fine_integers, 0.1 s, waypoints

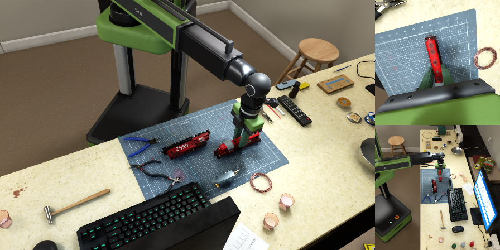R 425 597 45, 0 0 -100, 70 71 0, 24. Camera 1092 561 829, -64 -15 -75, -30 95 7
42453,59714,4529,-11867,-29083,65,2365

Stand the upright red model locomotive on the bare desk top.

42453,59770,4529,-11684,-29137,60,2065
